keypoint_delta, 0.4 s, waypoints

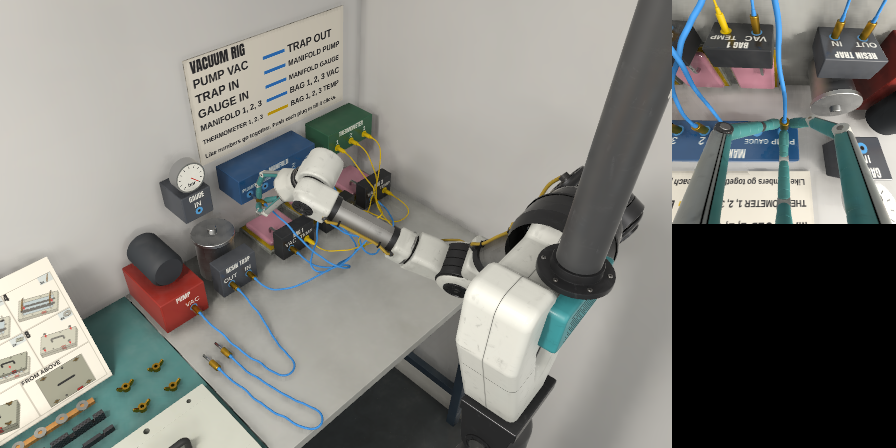R -188 899 1167, -54 67 52, -84 -37 -40, 12, tips 0 -13 199, 12 7 199, -8 5 199. Base. Camera 1101, 0 64 77, 100 0 0

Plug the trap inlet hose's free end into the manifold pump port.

R496499505491498494511506504t500505499i495494497m500499500
